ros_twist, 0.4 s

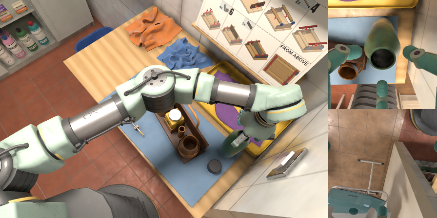R 381 -410 283, 0 0 -100, 0 100 0, 142, tips 0 -82 147, 71 41 147, -71 41 147. L 643 137 232, 0 0 -100, 76 -65 0, 64, tips 0 40 146, 35 -20 147, -34 -20 147. Base. Camera 331 43 891, 14 38 -92, 93 -36 0

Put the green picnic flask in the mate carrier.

right_twist: {linear: {x: 0.000, y: 0.000, z: 0.000}, angular: {x: 0.00, y: 0.00, z: 0.00}}
right_gripper: {position: 0.142}
right_thumb: {thumb_x: 0.000, thumb_y: 0.000, thumb_z: 0.000}
right_index: {index_x: 0.000, index_y: 0.000, index_z: 0.000}
right_middle: {middle_x: 0.000, middle_y: 0.000, middle_z: 0.000}
left_twist: {linear: {x: -0.001, y: -0.001, z: -0.037}, angular: {x: 0.00, y: 0.00, z: 0.00}}
left_gripper: {position: 0.064}
left_thumb: {thumb_x: 0.000, thumb_y: 0.000, thumb_z: 0.000}
left_index: {index_x: 0.000, index_y: 0.000, index_z: 0.000}
left_middle: {middle_x: 0.000, middle_y: 0.000, middle_z: 0.000}
cmd_vel: {linear: {x: 0.000, y: 0.000}, angular: {z: 0.000}}
